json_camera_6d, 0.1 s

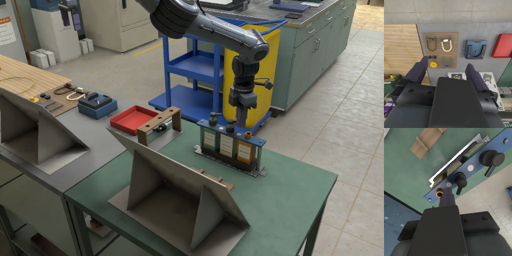R 168 -18 1169, 1 85 53, -42 -48 77, 0. L -557 -475 1576, 1 85 53, 69 38 -62, 94. Base. Camera 782, -1 -85 -53
{"right": {"position": [0.168, -0.018, 1.169], "rotation": [-0.908, 0.229, -0.352, -0.420, -0.476, 0.773], "gripper": 0.000}, "left": {"position": [-0.557, -0.475, 1.576], "rotation": [0.728, -0.368, 0.578, 0.685, 0.379, -0.622], "gripper": 0.094}, "base": [0.000, 0.000, 0.000]}

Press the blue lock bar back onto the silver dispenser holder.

{"right": {"position": [0.168, 0.002, 1.182], "rotation": [-0.908, 0.230, -0.350, -0.419, -0.474, 0.775], "gripper": 0.000}, "left": {"position": [-0.557, -0.475, 1.576], "rotation": [0.728, -0.368, 0.578, 0.685, 0.379, -0.622], "gripper": 0.094}, "base": [0.000, 0.000, 0.000]}
